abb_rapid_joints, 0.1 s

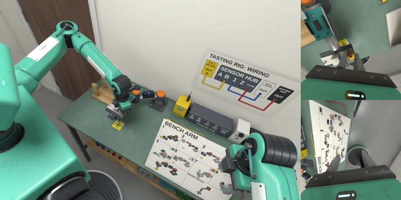R joints 144 79 -122 114 -73 106 -93, 441 -460 367, -1 0 -100, -81 -59 1, 70. L joints 101 28 -105 119 -87 76 -109, 454 59 174, 0 -1 -100, -31 -95 1, 25. Torso joints 697. Base. Camera 140 -346 880, 52 39 -76, 69 -72 10
T_ROB_R: MoveAbsJ [143.8,79.4,-122.3,113.6,-73.1,105.7,-92.5], vmax, fine, tool0;
T_ROB_R: g_MoveTo 70.2;
T_ROB_L: MoveAbsJ [100.6,28.2,-105.2,119.3,-86.9,76.2,-108.7], vmax, fine, tool0;
T_ROB_L: g_MoveTo 24.6;
Set_torso [697.1];
Set_base [0.0,0.0,0.0];

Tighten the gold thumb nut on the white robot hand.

T_ROB_L: MoveAbsJ [100.3,28.1,-104.9,119.3,-87.2,76.6,-136.7], vmax, fine, tool0;
T_ROB_L: g_MoveTo 0.0;
